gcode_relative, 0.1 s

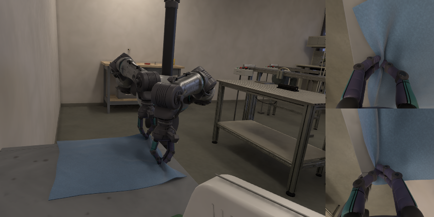R 349 93 924, -1 1 -100, 68 -73 -1, 0, tips 0 -4 97, 8 0 98, -8 2 98. L 469 205 913, 1 -1 -100, 68 -73 1, 0, tips 0 7 97, 8 -4 97, -8 -3 98. Camera 988 417 1193, -89 -38 -24, -40 91 6

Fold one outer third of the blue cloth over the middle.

T1 G91 G1 X0.0 Y0.0 Z0.0 A0.0 B0.0 C0.0 S0.2
T2 G91 G1 X-0.7 Y0.4 Z0.8
T2 M100 (thumb) 0.0 -1.4 -0.5
T2 M100 (index) 0.0 1.7 0.3
